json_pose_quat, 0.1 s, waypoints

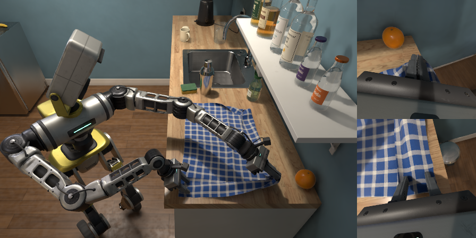R 515 190 927, 41 40 -82, 69 -72 0, 39. L 762 433 1006, 84 25 -48, 28 -96 0, 3. Camera 859 -202 1775, -52 52 -68, 71 71 0
{"right": {"position": [0.515, 0.190, 0.927], "rotation": [0.112, -0.885, -0.356, -0.277], "gripper": 0.039}, "left": {"position": [0.762, 0.433, 1.006], "rotation": [0.073, -0.853, -0.124, -0.502], "gripper": 0.003}}

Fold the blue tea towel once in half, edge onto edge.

{"right": {"position": [0.507, 0.180, 0.918], "rotation": [0.108, -0.889, -0.358, -0.264]}, "left": {"position": [0.763, 0.431, 0.974], "gripper": 0.006}}
